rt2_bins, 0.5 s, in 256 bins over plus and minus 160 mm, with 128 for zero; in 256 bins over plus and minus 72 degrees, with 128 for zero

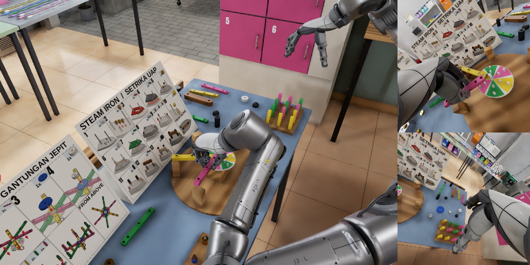R 511 -121 328, 0 0 -100, 100 0 0, 104, tips 9 -10 133, 25 112 135, 7 113 135, -11 113 131. L 565 285 125, 5 1 -100, -98 -17 -5, 10, tips 16 -37 133, 25 -64 135, 8 -63 135, -11 -47 60. Base. Camera 146 769 804, 52 -55 -66, -74 -67 -2

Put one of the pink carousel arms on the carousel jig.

0 128 128 128 128 128 128 0 128 128 128 128 128 128 128 128 128 128 128 128 128 127 121 128 128 128 255 128 128 128 128 128 128 128 128 128 128 128 128 128 128 128
